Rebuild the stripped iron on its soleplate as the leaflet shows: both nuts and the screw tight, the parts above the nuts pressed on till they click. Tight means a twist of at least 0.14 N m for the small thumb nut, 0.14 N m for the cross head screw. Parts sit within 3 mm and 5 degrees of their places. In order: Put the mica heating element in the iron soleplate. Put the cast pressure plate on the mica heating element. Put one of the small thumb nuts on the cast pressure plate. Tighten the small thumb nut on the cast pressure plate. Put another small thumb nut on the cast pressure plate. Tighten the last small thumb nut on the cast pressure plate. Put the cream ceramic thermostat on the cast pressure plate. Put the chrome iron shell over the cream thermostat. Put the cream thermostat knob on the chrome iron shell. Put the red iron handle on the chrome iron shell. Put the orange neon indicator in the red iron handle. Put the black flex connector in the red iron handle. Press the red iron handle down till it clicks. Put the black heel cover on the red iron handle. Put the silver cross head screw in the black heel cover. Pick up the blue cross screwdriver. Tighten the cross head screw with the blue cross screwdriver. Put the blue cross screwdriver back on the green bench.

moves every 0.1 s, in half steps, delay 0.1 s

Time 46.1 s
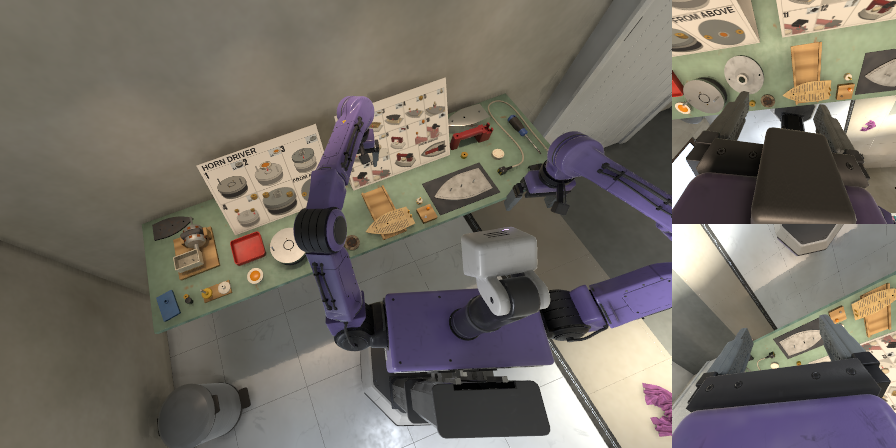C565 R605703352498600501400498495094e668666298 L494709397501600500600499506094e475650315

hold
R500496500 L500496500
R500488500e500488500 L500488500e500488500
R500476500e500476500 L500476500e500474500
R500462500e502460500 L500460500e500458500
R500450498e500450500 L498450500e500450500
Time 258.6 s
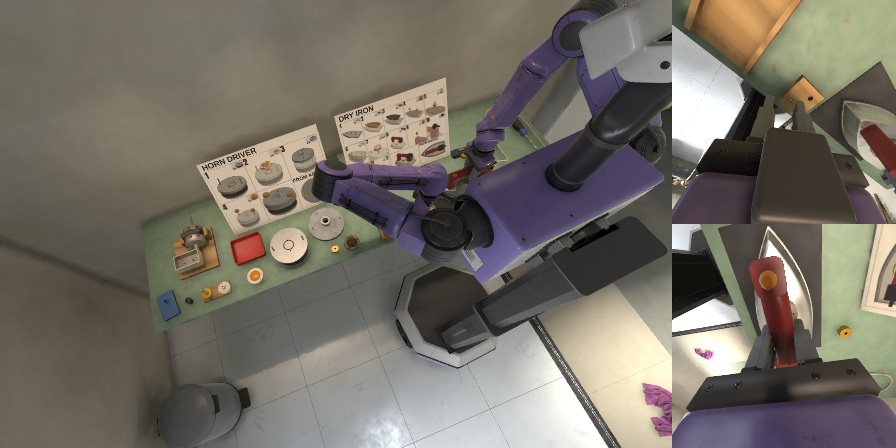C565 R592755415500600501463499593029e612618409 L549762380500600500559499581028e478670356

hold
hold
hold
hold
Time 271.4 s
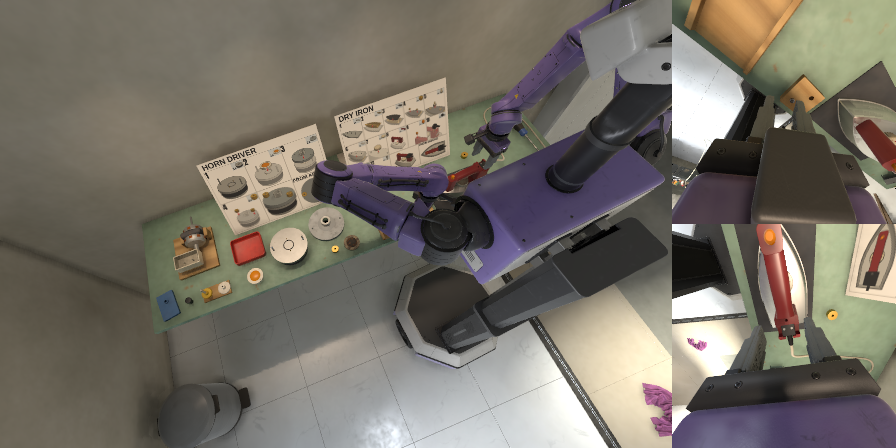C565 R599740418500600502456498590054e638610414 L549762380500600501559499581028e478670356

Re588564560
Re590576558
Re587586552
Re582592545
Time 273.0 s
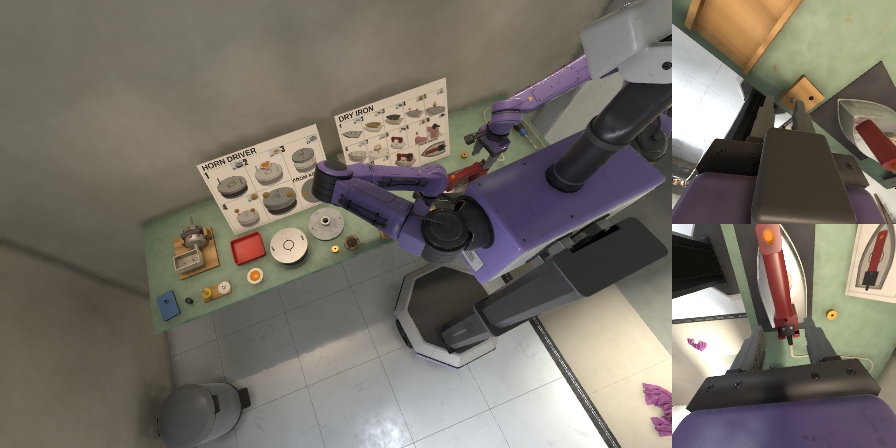C565 R599740418500600502456498590054e675651434 L549762380500600501559499581028e479670356

R553512508500582500500
R568518508500602500500
R577522510500616498500
R581524510500620498500
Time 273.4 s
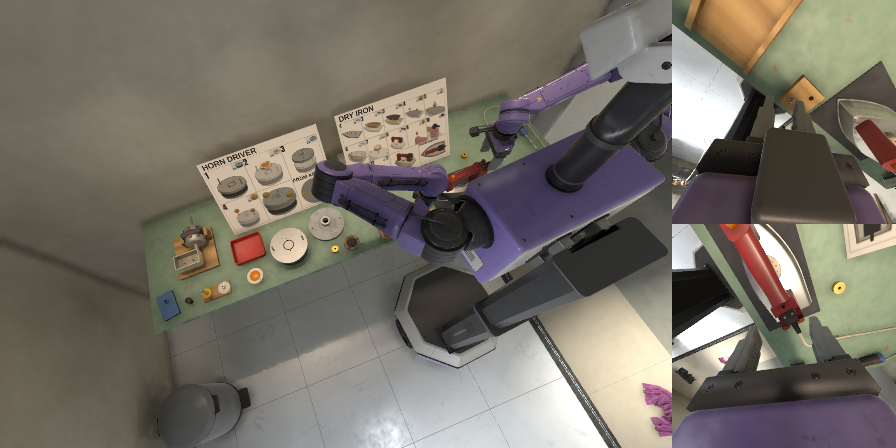C565 R607742420500600502496498600067e684654431 L549762380500600501559499581028e478670356

R581524510500620498500
R579524510500620500500
R579524510500620500500
R579524510500622498500
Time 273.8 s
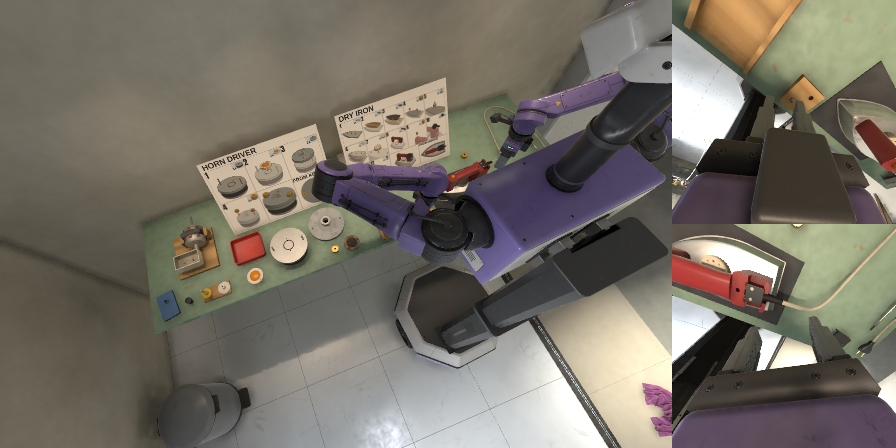C565 R621746422501600501557499582067e700661419 L549762380500600501559499581028e478670356

R581524510500622498500
R581524510500620498500
R581524510500620498500
R581522510500620498500
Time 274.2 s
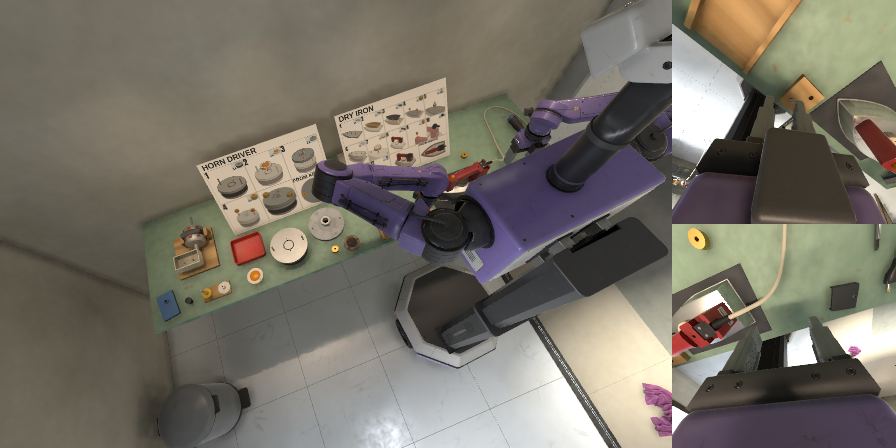C565 R638751423501600499599499512067e713668403 L549762380500600501559499581028e478670356

R581522510500622498500e531526404
R579522510500620498500
R579522510500618498500
R573520511500612500500
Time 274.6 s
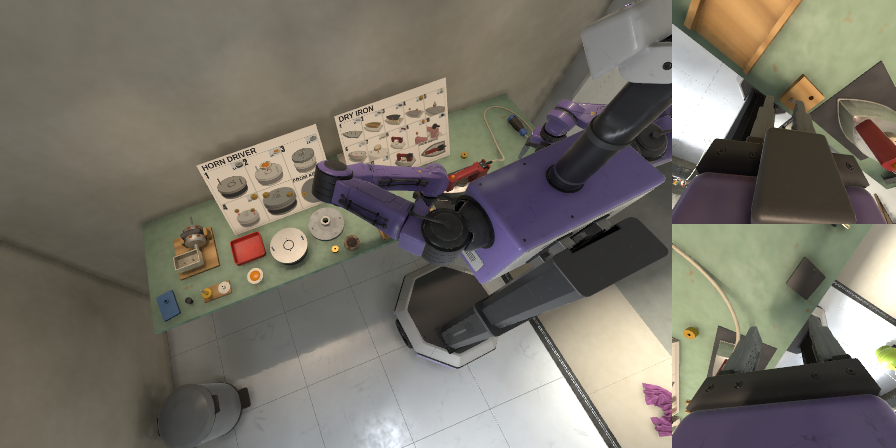C565 R652755423501600498581498441067e720673385 L549762380500600501559499581028e478670356

R559522509500596500500
R543524507500578498500
R526526502500548498500
R512524502
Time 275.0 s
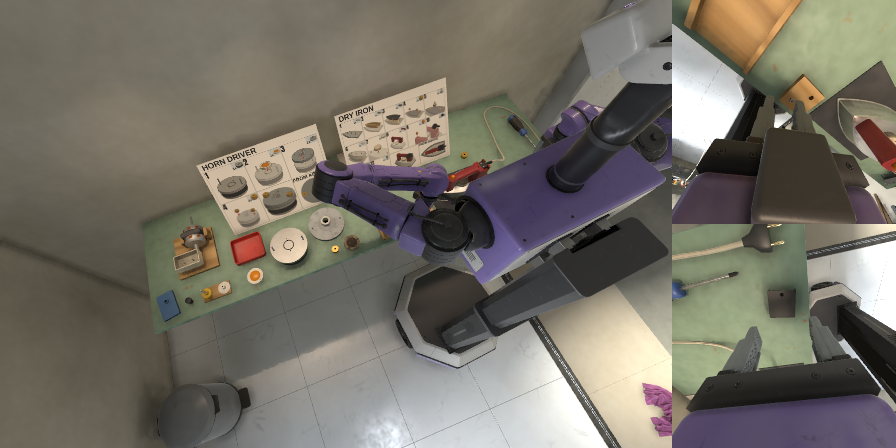C565 R662758424499600498536498407067e721678372 L549762380500600501559499581028e478670356

R502516500
hold
hold
R500500500
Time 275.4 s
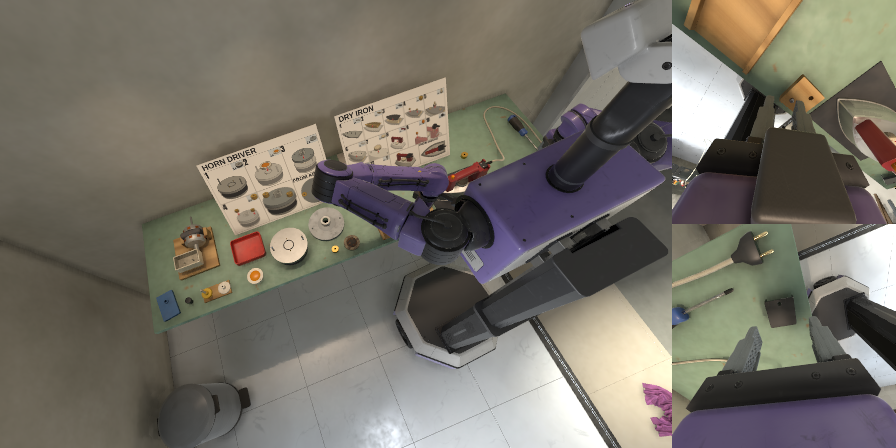C565 R664762424500600498521498402067e721679372 L549762380500600501559499581028e478670356

hold
hold
R502528502
R505554505500502500500
R507570505
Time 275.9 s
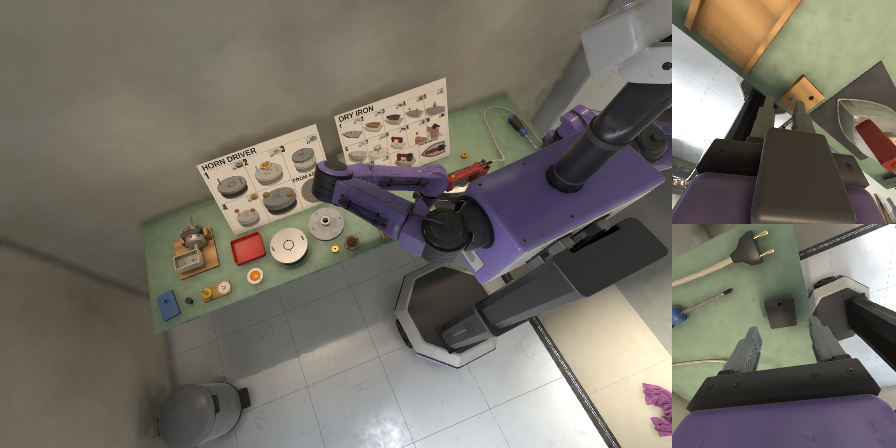C565 R664763424500600498522498402067e721679372 L549762380500600501559499581028e478670356

R505564505
R504550503
R502536500
hold
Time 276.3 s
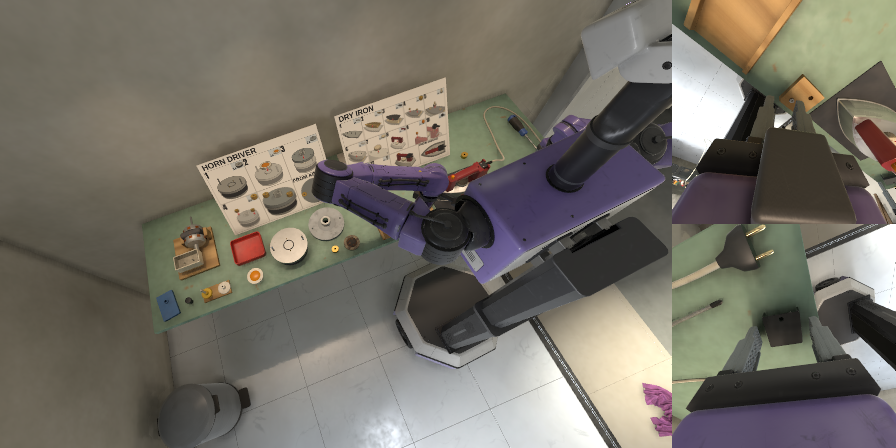C565 R665775425500600498521498402067e720681377 L549762380500600501559499581028e478670356

R500508498
hold
hold
hold
R500500500500500500460
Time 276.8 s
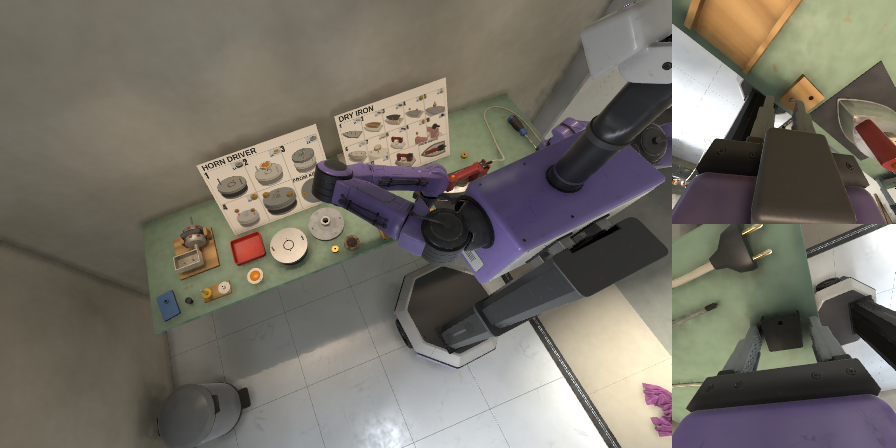C565 R665777425500600498521498402067e719682378 L549762380500600501559499581028e478670356

R500500500500500500460
R500500500500500500460
R500500500500500500490
R500500500500500500490
R500500500500500500490
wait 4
R500476500
R500452500
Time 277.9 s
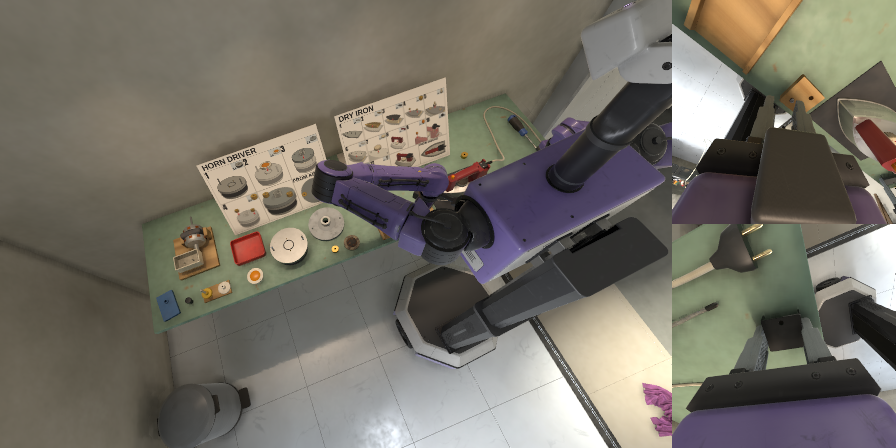C565 R665777425500600498521498402047e719682378 L549762380500600501559499581028e478670356

R498432500
R498430498
R498444500
R500462500
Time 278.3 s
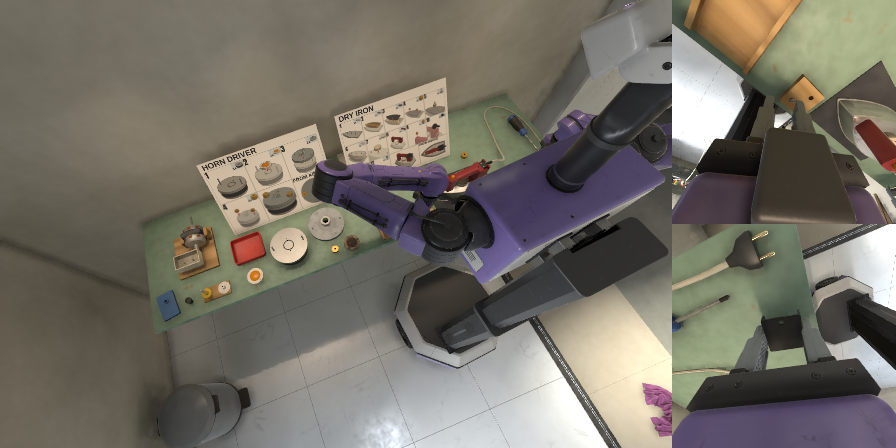C565 R665769425499600499521499402047e720680373 L549762380500600501559499581028e478670356

R500482500
hold
R500498500
hold
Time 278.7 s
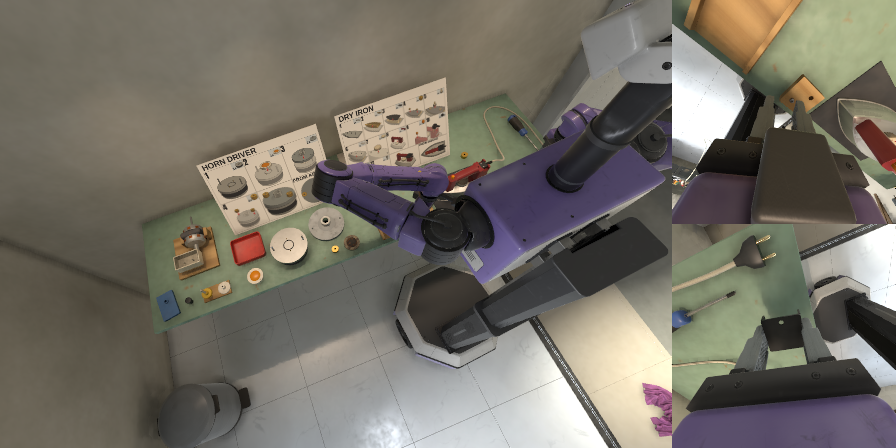C565 R665762425500600498521498402047e721679372 L549762380500600501559499581028e478670356

hold
R496476499500490500500
R488456498500472500500
R466452497502436502500
R444464495504404503500
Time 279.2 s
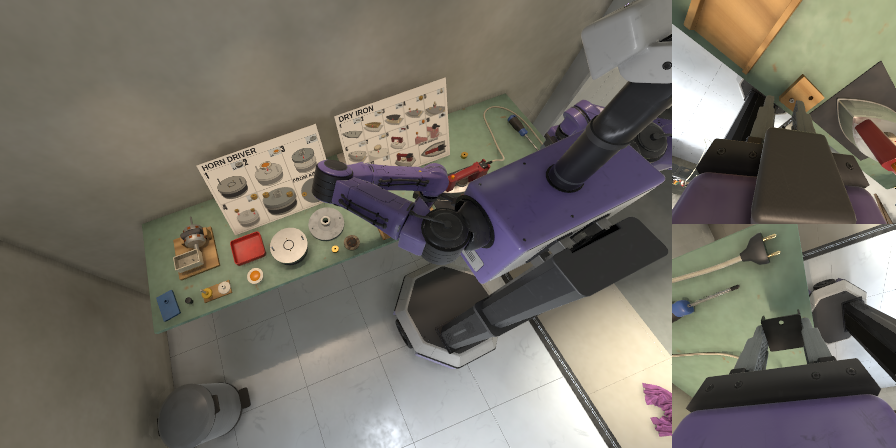C565 R664759425500600498527499404047e721678371 L549762380500600501559499581028e478670356

R426476495504382503500
R420480496504374503500
R416482495503374505500
R414482493501374506500
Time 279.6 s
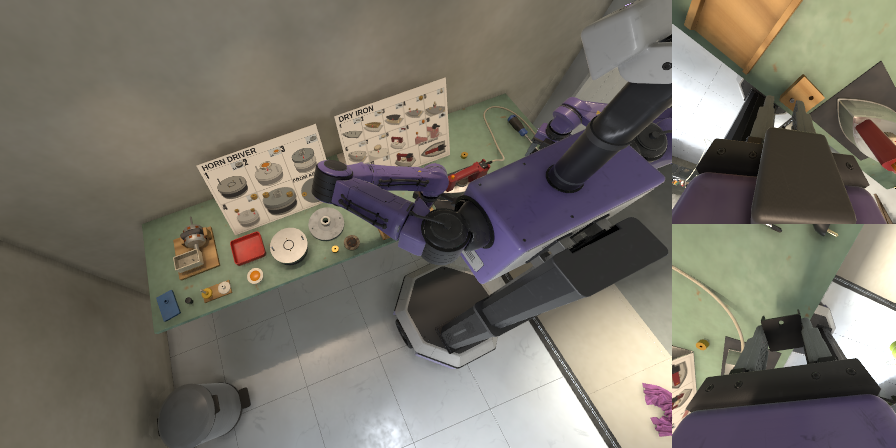C565 R652753425499600500585501448047e720674381 L549762380500600501559499581028e478670356

R416482491501374508500
R416480491499374508500
R418480491499374508500
R418480491497374506500
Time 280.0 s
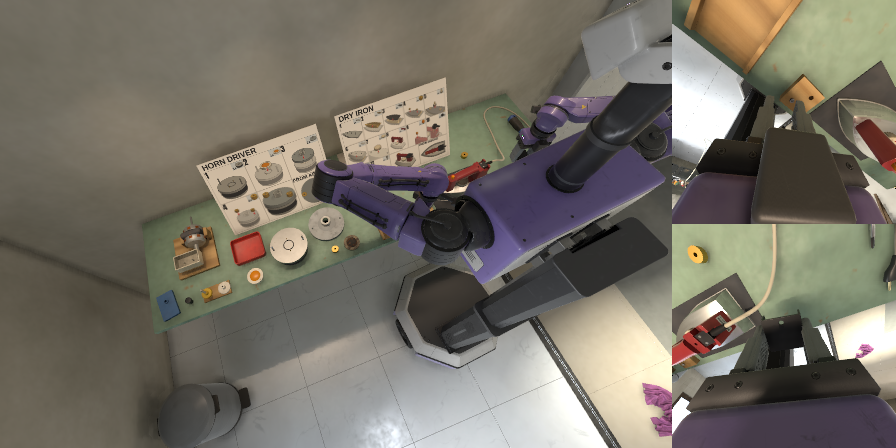C565 R637750425496600498597505523047e715669398 L549762380500600501559499581028e479670356

R419482490497374506500
R419482490497374506500e427468596
R418482491495374505500
R420480492495374503500
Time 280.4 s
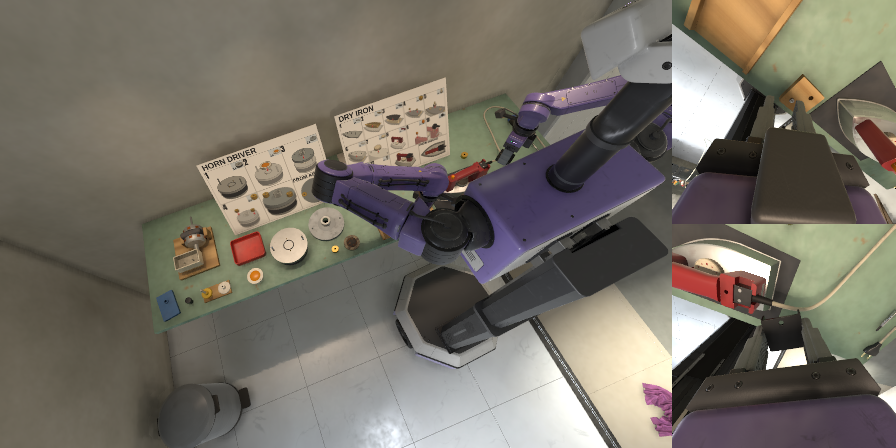C565 R622747424497600493552508585047e704663416 L549762380500600501559499581028e479670356

R422480494494376501500
R428484493496384501500
R446498496496404501500
R466512497496426501500
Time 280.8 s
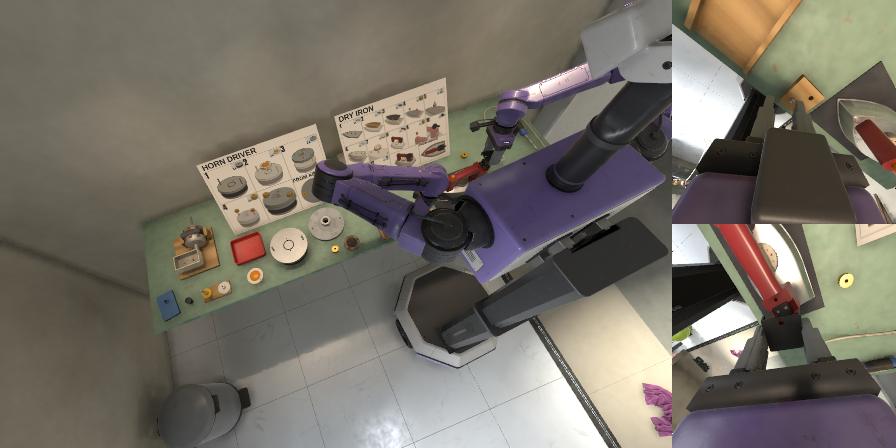C565 R608744423502599490489511599047e685656430 L549762380500600501559499581028e479670356

R486524498498458500500
R496526499500480500500
R500520500
hold
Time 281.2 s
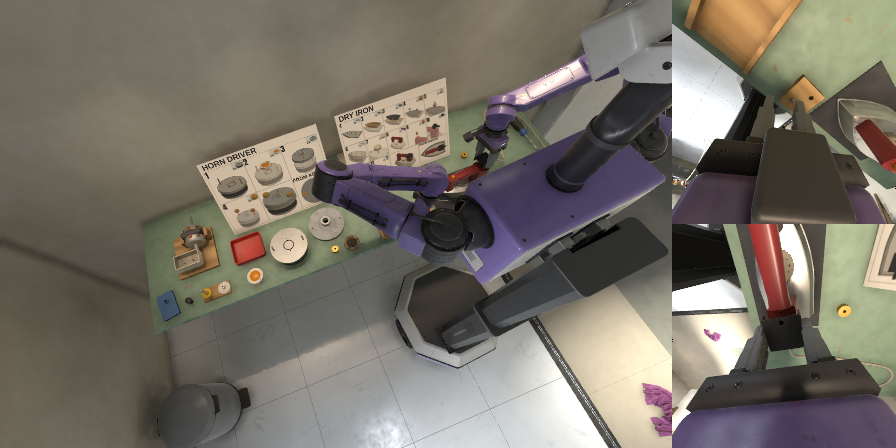C565 R603748422506599489456512589047e676655434 L549762380500600501559499581028e479670356

hold
hold
hold
R500506500
R500512500
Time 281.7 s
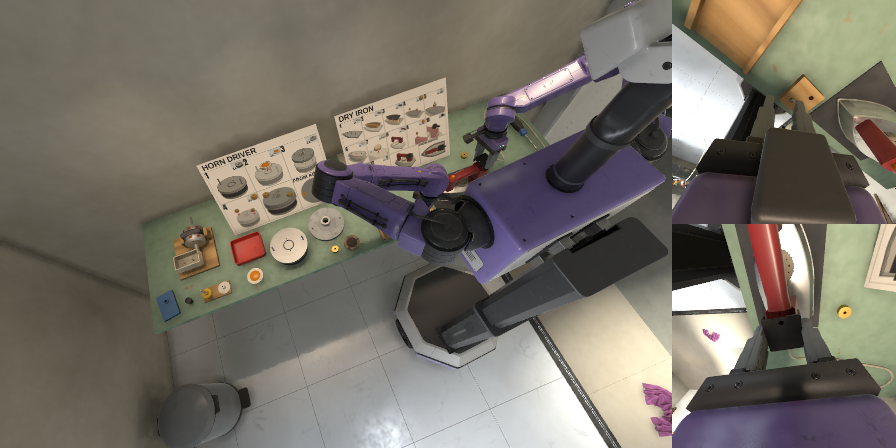C565 R603749422506599490456512589047e676656435 L549762380500600501559499581028e479670356

hold
R500506498
R503502496
R503500492
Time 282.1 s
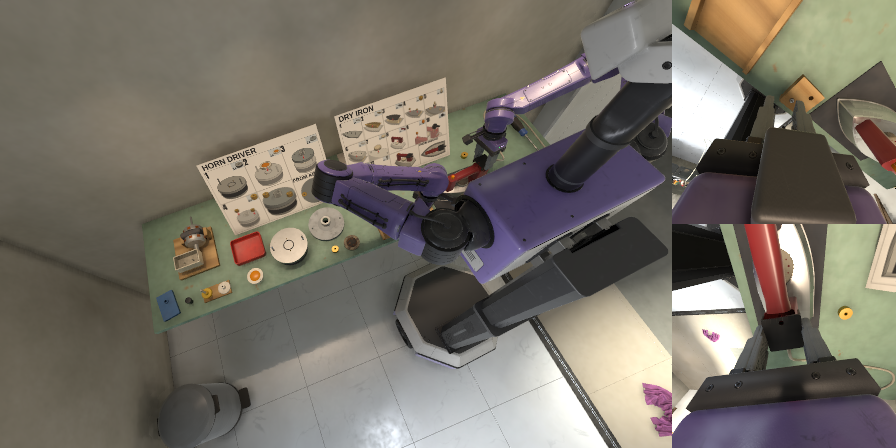C565 R603750422506599490456512589047e676657435 L549762380500600501559499581028e479670356

R503500494504500503500
R501502496509500505500
R500506498515500508500
R500508498519500509500
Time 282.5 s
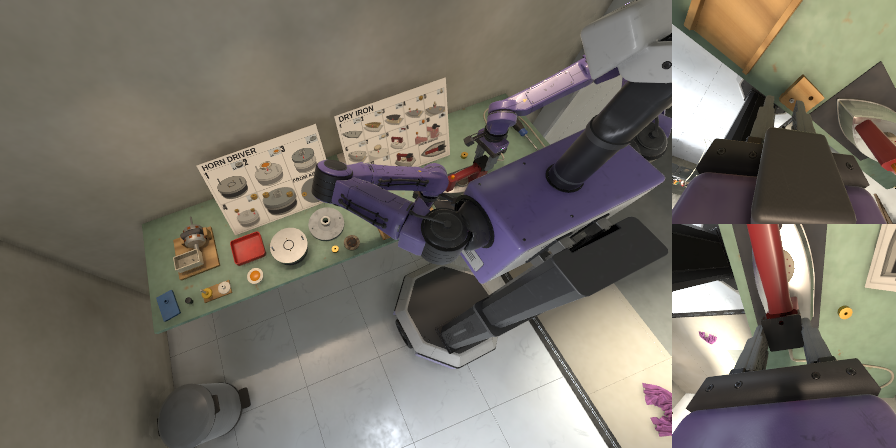C565 R604751421504600493456508590047e677657435 L549762380500600501559499581028e479670356

R500508498513500508500
hold
hold
hold
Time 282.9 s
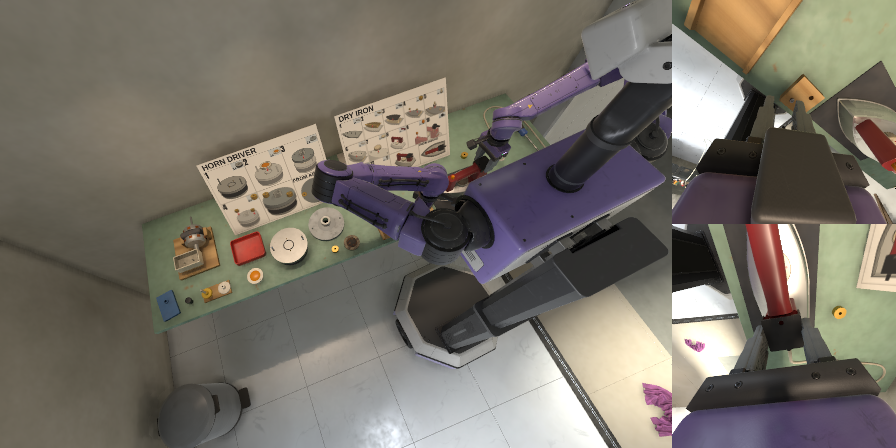C565 R604751421499600501456499590047e678657434 L549762380500600501559499581028e478670356

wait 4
R502500498
hold
hold
R500506498e502510500
R500514498502500498500
R500520498
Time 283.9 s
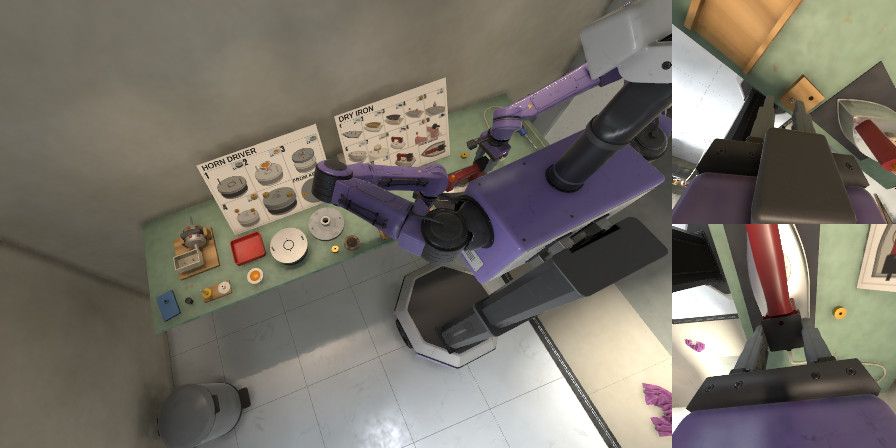C565 R604752421499600500456499590047e679657434 L549762380500600501559499581028e478670356

R500518500
R500512500
hold
hold
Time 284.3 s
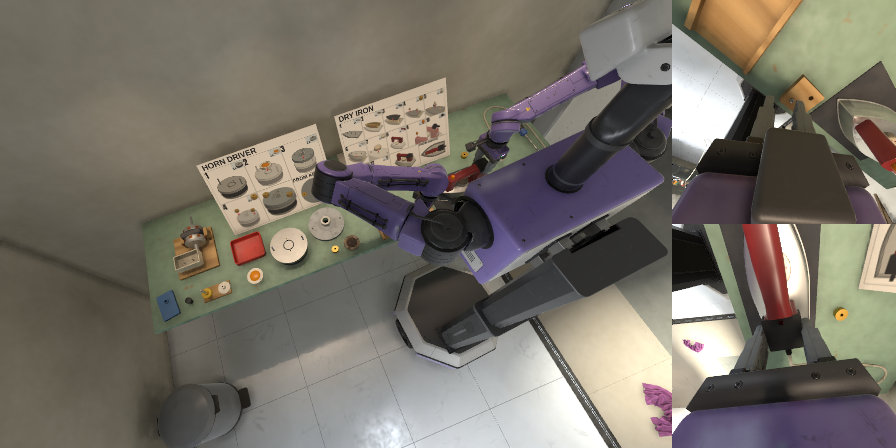C565 R604754421500600501456499590047e678659434 L549762380500600501559499581028e478670356

hold
R500504498
R500498498
hold
R500496498
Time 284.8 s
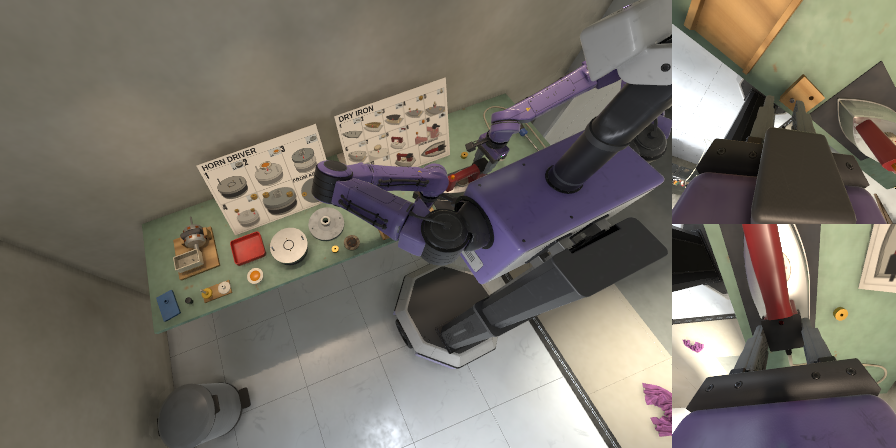C565 R604754421500600501456499590047e678659434 L549762380500600501559499581028e478670356

hold
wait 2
R500498498500500500521
hold
R500498498
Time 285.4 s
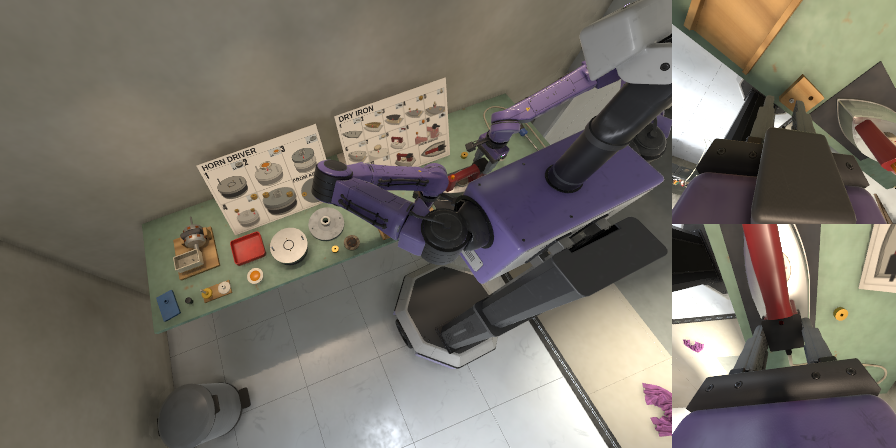C565 R604754421500600501456499590061e678659434 L549762380500600501559499581028e478670356

hold
hold
hold
hold
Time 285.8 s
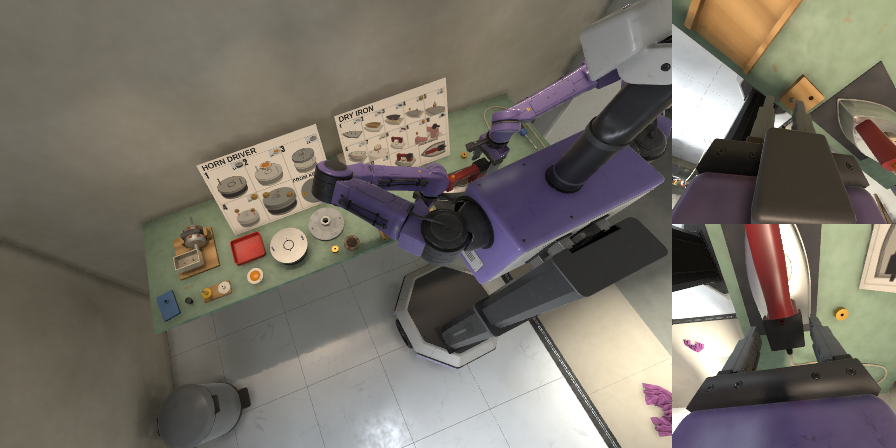C565 R604754421500600501456499590068e678659434 L549762380500600501559499581028e478670356

R502472502 L512518504500500500495
R509450507500506500500 L521538507
R535450536500532500500 L529550509e528540529
R565476567500560500500 L527546508e527536524
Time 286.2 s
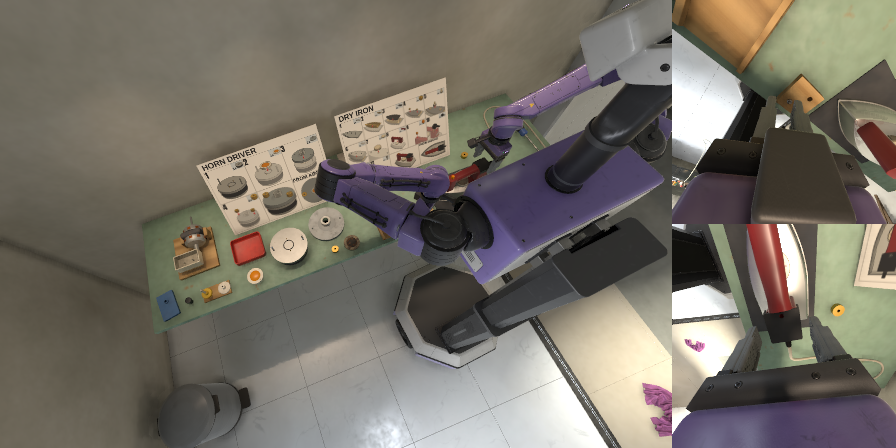C565 R604750421500600502457498590068e680657433 L551765380500600500559499581023e480672358

R588504588500578500500 L519536507e518532513
R597520596500580500500 L510526503
R599528596500580498500 L502516500
R599530596500578498500
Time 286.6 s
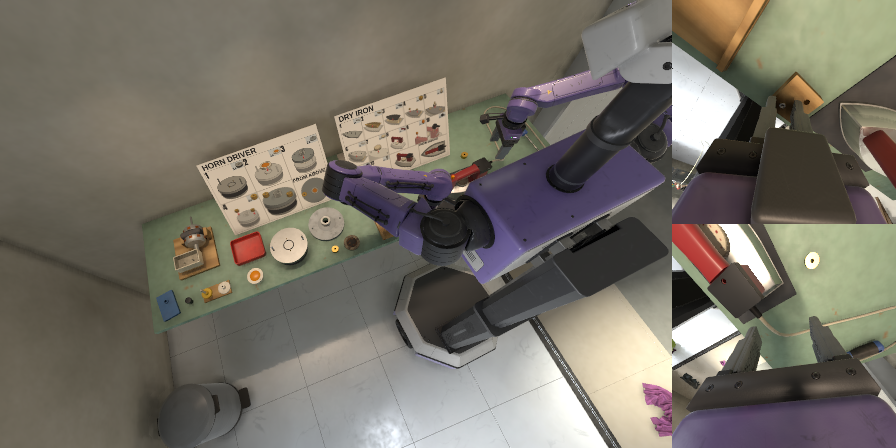C565 R618748435500600501496499600068e695659424 L555772382500600500559500581023e484678361

R598530598500578498500
R598532600500578498500
R598532600500578498500
R596532598500576498500
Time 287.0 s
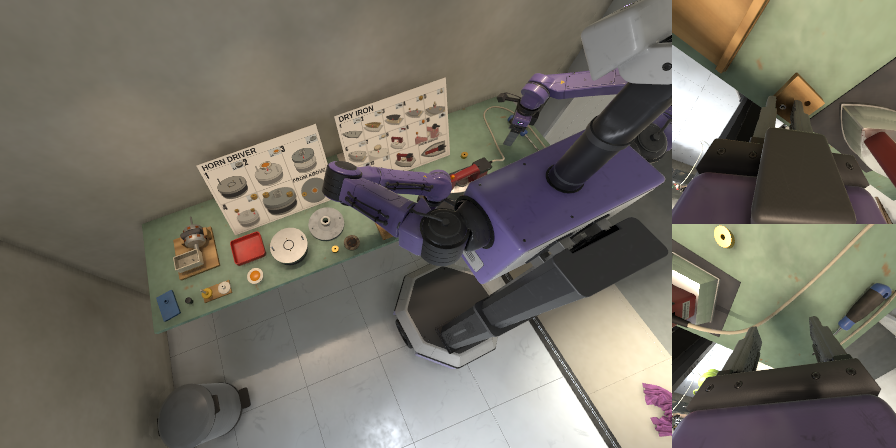C565 R638754455501600500548499588068e703663416 L554773381500600501559499581023e484678361

R597530596500574498500
R591528591500572498500
R579528577500564498500
R560528560502552498500
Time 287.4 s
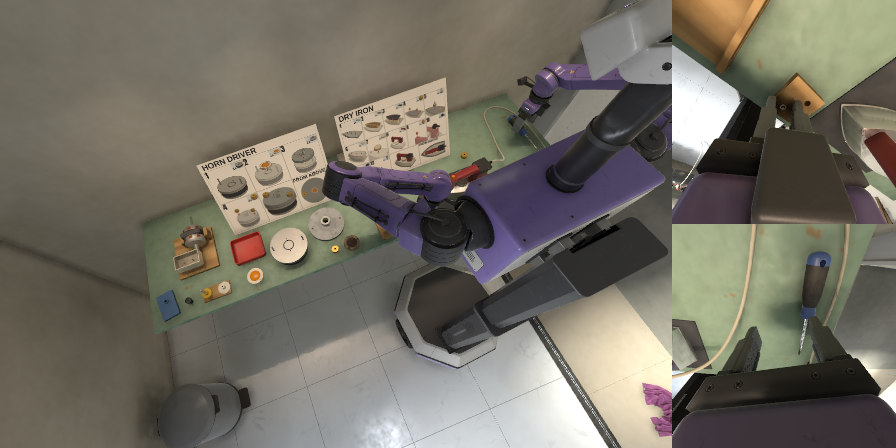C565 R655759471501600499582499557068e704664415 L554773381500600501559499581023e484678361

R535528536502532498500
R516526517
hold
R500508500
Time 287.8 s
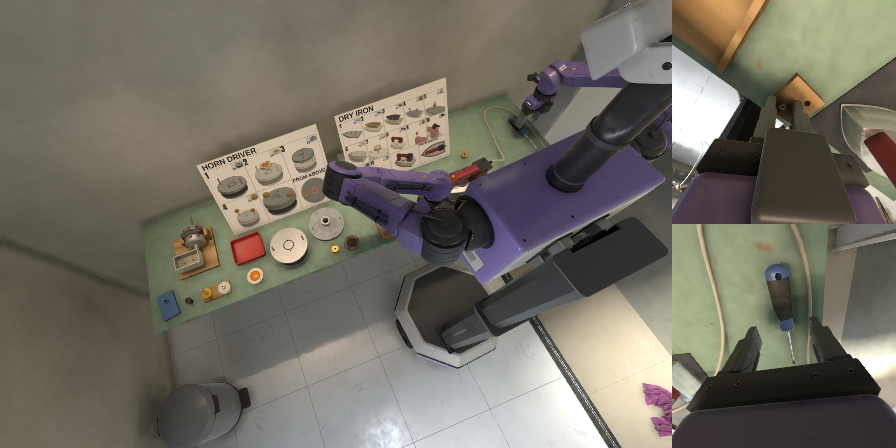C565 R662764477502600499591499541068e702664418 L554773381500600501559499581023e484678361

hold
hold
hold
L500502500500500500476
hold
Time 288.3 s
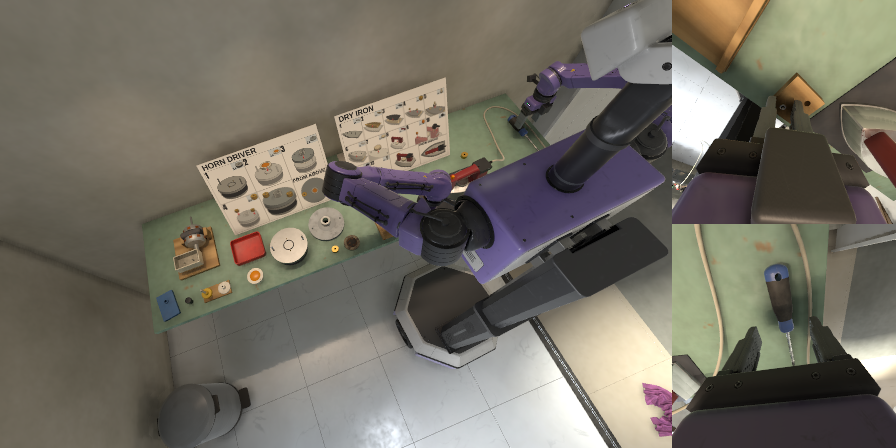C565 R662765477502600500591498541068e702665418 L554773381500600501559499581023e484678361

hold
hold
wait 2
L500486500
L500470500
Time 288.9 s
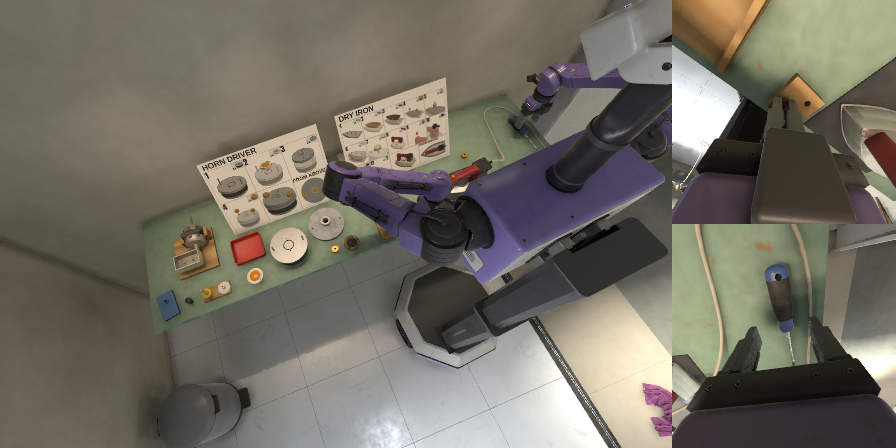C565 R662765477502600500591498541068e702665418 L554773381500600501559499581008e484678361

L500458500
L500458498
L500468498
L500478500
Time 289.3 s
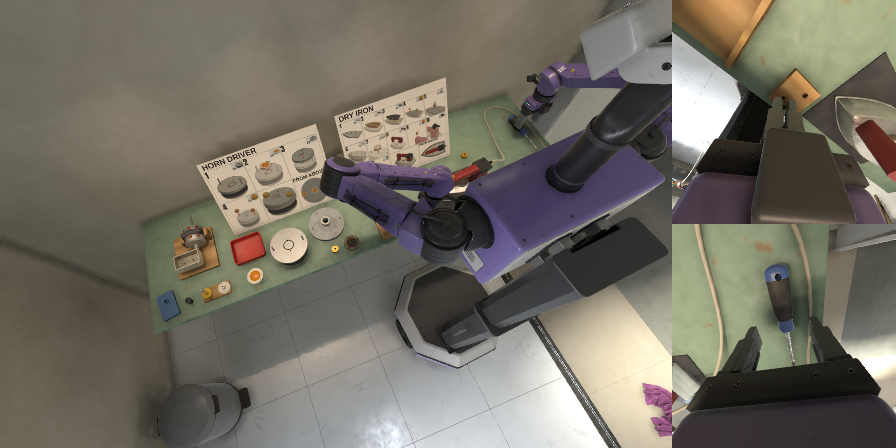C565 R662765477502600500591498541068e702665418 L554766381500600501559499581008e483674361

L500488502
hold
hold
hold
